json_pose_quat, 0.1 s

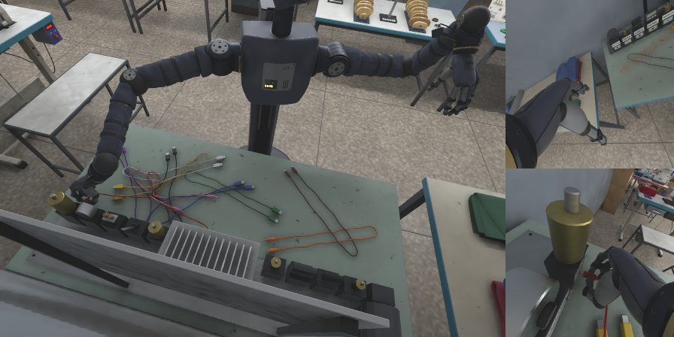R 523 -722 27, 37 -11 -92, -29 -96 0, 1, tips 17 35 105, 19 56 107, 7 45 62, -11 43 55, -22 42 50. L 353 497 376, 0 0 -100, -100 0 0, 96, tips 15 12 123, 21 -106 124, 4 -106 125, -13 -107 122, -28 -104 102. Base. Camera 954 -179 862, -57 8 -82, 6 100 5
{"right": {"position": [0.523, -0.722, 0.027], "rotation": [0.029, 0.970, -0.144, 0.193], "gripper": 0.001, "thumb": [0.017, 0.035, 0.105], "index": [0.019, 0.056, 0.107], "middle": [0.007, 0.045, 0.062], "ring": [-0.011, 0.043, 0.055], "little": [-0.022, 0.042, 0.050]}, "left": {"position": [0.353, 0.497, 0.376], "rotation": [0.000, 0.707, -0.707, 0.000], "gripper": 0.096, "thumb": [0.015, 0.012, 0.123], "index": [0.021, -0.106, 0.124], "middle": [0.004, -0.106, 0.125], "ring": [-0.013, -0.107, 0.122], "little": [-0.028, -0.104, 0.102]}, "base": [0.000, 0.000, 0.000]}

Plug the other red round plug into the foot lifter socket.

{"right": {"position": [0.527, -0.723, 0.027], "rotation": [0.028, 0.970, -0.143, 0.193], "gripper": 0.000, "thumb": [0.021, 0.053, 0.096], "index": [0.022, 0.041, 0.097]}, "left": {"position": [0.354, 0.497, 0.376]}}
